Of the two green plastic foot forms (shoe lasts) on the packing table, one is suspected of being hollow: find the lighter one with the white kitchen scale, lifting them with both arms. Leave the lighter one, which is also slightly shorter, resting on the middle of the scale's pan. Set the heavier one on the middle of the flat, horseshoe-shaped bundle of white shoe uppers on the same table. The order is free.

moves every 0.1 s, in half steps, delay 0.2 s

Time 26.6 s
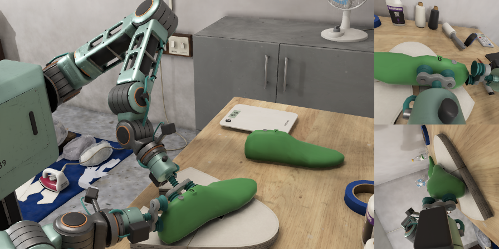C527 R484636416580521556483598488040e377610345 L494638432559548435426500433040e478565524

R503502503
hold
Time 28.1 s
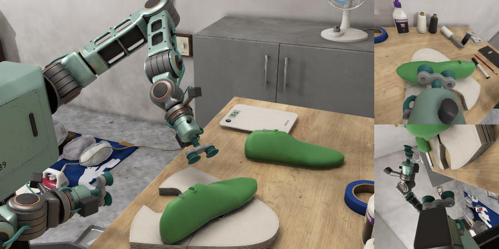C527 R453634442563524574484597481040e374608344 L509626456541549423411500453040e478575571

R554502604501514498500e632508573 L552500559500522500500
R552500606501514498500e622502581 L553500562500522500500
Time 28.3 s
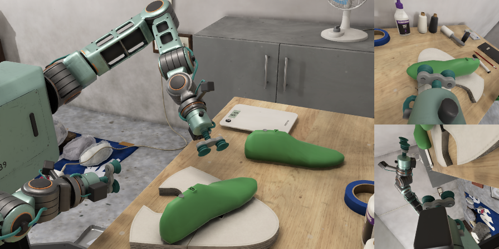C527 R458635454566524572484597482040e389609350 L515626463534549419408500461040e477579579

R551502608501516498500e614504592 L553500565500522500500
R551502608501516498500e606508604 L551500563500522500500
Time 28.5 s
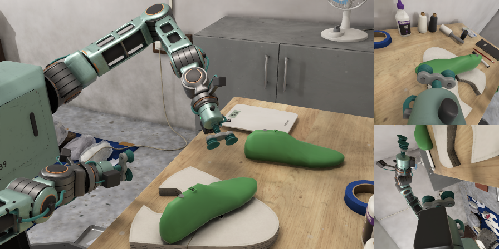C527 R464635465569523568484597484040e403609359 L521626470527549417405500469040e475582583

R555504606501516498500e595510611 L551500561500522500500
R566506599501516498500e581512612 L551498561500522500500
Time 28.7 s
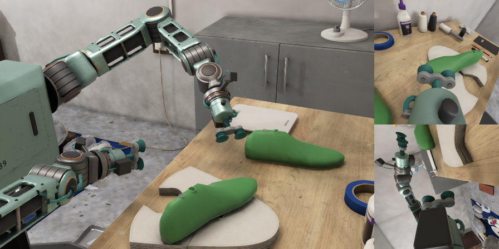C527 R470635477573522564483597485040e415610371 L527626477520549415403500477040e474584586

R579506586501514498500 L551500561500520500500
R598506551 L551504558500520500500
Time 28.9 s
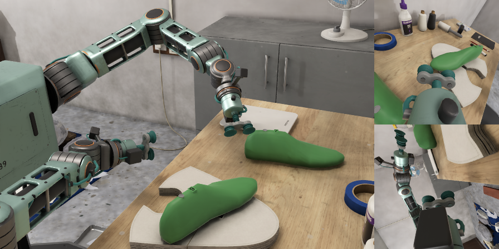C527 R476636489577522560483598486040e424611383 L532626484512548413401500486040e474586587

R615506515500504500500 L551510555500522500500
R623506493 L549518554500522500500
